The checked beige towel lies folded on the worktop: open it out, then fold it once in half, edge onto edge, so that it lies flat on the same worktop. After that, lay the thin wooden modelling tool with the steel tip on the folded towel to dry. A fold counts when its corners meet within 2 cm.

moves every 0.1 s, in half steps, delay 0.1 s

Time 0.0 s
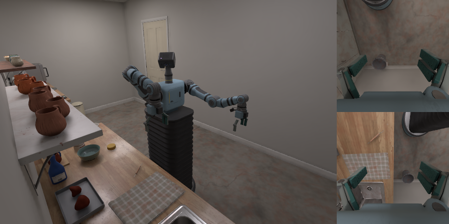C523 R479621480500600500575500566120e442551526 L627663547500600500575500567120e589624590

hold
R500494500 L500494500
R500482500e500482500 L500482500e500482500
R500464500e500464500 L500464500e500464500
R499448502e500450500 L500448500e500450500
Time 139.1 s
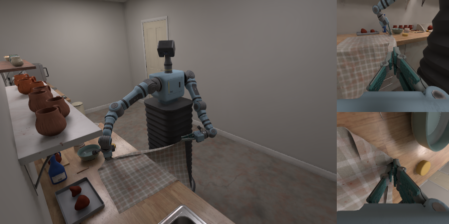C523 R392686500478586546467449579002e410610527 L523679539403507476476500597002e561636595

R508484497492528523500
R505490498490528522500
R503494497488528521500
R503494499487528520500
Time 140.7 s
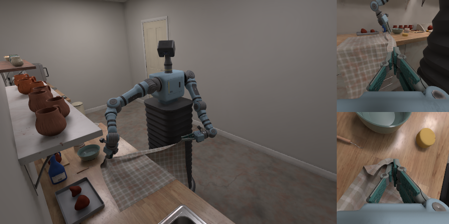C523 R394681499464584540548480585002e408602527 L523679539403507476476500597002e561636595

hold
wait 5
R499502502503496497500
R498506504508488492500
R497510503509482489500
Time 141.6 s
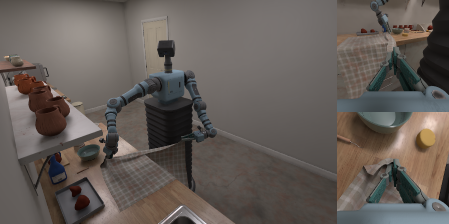C523 R394682499465584541546477586002e408602527 L523679539403507476476500597002e561636595

R494514504510476487500
R496514505511474485500
R496514505514474484500
R497514503514476484500
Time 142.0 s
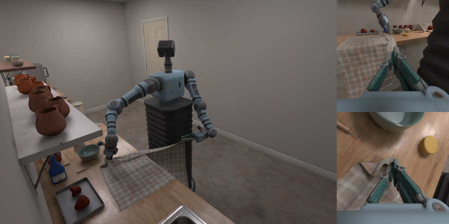C523 R393684500466584542528466590002e408606528 L523679539403507476476500597002e561636595

R495512502513476486510
R493506501509482491500
R494502499504490495500
R489498495502492495500
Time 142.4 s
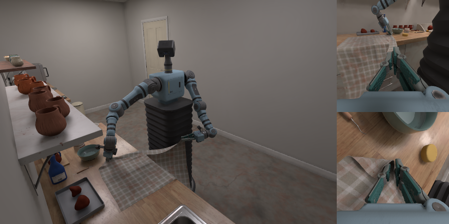C523 R392686500468584544512457590012e410611528 L523679539403507476476500597002e561636595

R484498493504488491500
R482500492505486489500
R482500492504486491500
R482500492504488491500
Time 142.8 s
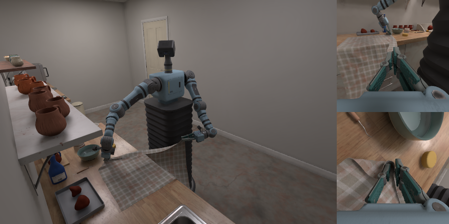C523 R389686499470584544502454589012e412612527 L523679539403507476476500597002e561636595

R485500495503488493500
R490500498
hold
hold
